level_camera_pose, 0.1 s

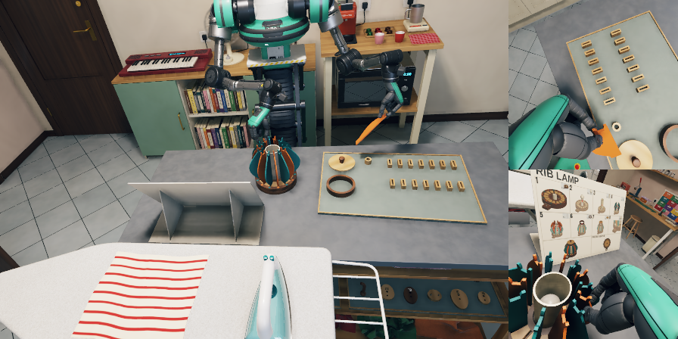R -71 818 1163, 11 97 -23, -86 -3 -51, 0, tips 15 37 124, 16 58 125, 6 43 74, -10 40 65, -21 39 59. L 410 774 1189, -59 78 -21, -80 -59 10, 0, tips 15 -41 124, 17 -54 125, 6 -45 63, -10 -43 56, -22 -42 51. Base. Camera 1764, -8 63 77, 99 13 0
R482704541511597477414497449000t500500500i500500500m500500500r500500500l500500500 L603694547441578479420441510000t500500500i500500500m500500500r500500500l500500500 B500500500

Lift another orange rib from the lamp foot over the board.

R483704540511597477414497449000t501509497i502492497m500500497r500500497l500500497 Lt502489496i502510496
